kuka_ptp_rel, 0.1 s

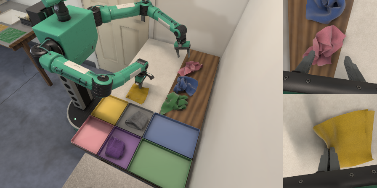R joints 85 6 -107 87 -95 78 -97, 538 57 36, 0 -10 -99, 0 -99 10, 2. L joints 90 49 -96 75 83 -68 -62, 757 394 160, 31 0 -95, -95 0 -31, 70. Torso joints 617. Base. Camera 894 -695 1013, -26 56 -79, 91 42 0

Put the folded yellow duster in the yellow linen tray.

R: PTP_REL {A1 0.68, A2 1.91, A3 0.75, A4 2.05, A5 0.27, A6 -0.45, A7 -0.05}
R: GRIP(5.2)
